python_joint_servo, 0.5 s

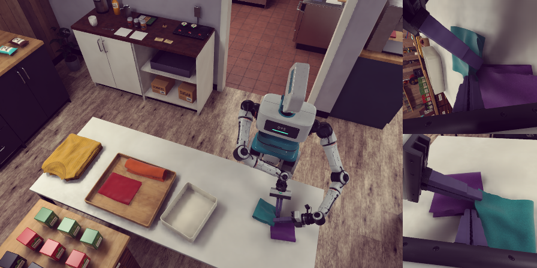R joints 73 -8 -113 84 27 -70 113, 490 141 21, 67 18 -72, 11 -98 -14, 3. L joints 35 38 -42 70 108 -62 -172, 538 136 32, 17 -83 -53, -10 52 -85, 2. Torso joints 399. Base. Camera 1354 -13 1721, -59 -25 -77, -39 92 -1
right.servo_j([1.269, -0.135, -1.977, 1.464, 0.474, -1.222, 1.969])
right.gripper.move(0.003)
left.servo_j([0.611, 0.658, -0.731, 1.215, 1.880, -1.087, -2.997])
left.gripper.move(0.002)
torso.move(0.399)
base.move(0.000, 0.000, 0.000)

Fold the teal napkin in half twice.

right.servo_j([1.268, -0.135, -1.977, 1.463, 0.478, -1.221, 1.968])
right.gripper.move(0.006)
left.servo_j([0.607, 0.660, -0.727, 1.209, 1.884, -1.093, -3.006])
left.gripper.move(0.000)
